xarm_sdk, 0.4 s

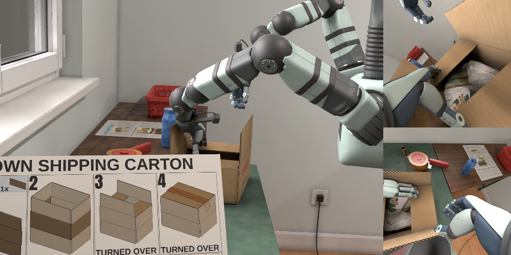R 419 -51 989, -14 53 -84, 61 -62 -49, 30, tips 12 18 105, 18 61 105, 3 61 105, -10 61 102. L 507 92 855, -13 -4 -99, -4 100 -4, 81, tips 13 31 89, 17 -110 90, 3 -112 91, -11 -111 88. Base. Camera 207 1609 1274, 21 -95 -22, -97 -22 4
right.set_servo_cartesian([419.2, -50.6, 988.6, -149.6, -13.7, 36.3])
right.set_gripper_position(316)
right.move_thumb(12.5, 18.1, 104.7)
right.move_index(17.5, 60.7, 105.2)
right.move_middle(3.1, 60.6, 105.2)
right.move_ring(-10.4, 61.1, 102.3)
left.set_servo_cartesian([507.3, 91.8, 854.7, -178.0, -7.7, -177.7])
left.set_gripper_position(850)
left.move_thumb(12.5, 31.3, 88.7)
left.move_index(17.4, -110.0, 89.5)
left.move_middle(3.4, -111.7, 90.5)
left.move_ring(-10.8, -111.2, 87.6)
base.move(0.0, 0.0, 0.0)

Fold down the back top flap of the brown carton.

right.set_servo_cartesian([405.1, -38.4, 985.9, -165.8, -13.5, 56.8])
right.move_thumb(12.6, 18.5, 104.7)
right.move_index(17.5, 60.3, 105.2)
right.move_middle(3.1, 60.7, 105.5)
right.move_ring(-10.3, 60.7, 102.3)
left.set_servo_cartesian([506.9, 93.4, 850.7, -178.1, -7.9, -178.0])
left.move_thumb(9.3, 30.9, 89.0)
left.move_index(17.4, -110.3, 89.6)
left.move_middle(4.3, -108.1, 92.6)
left.move_ring(-10.8, -111.1, 87.7)
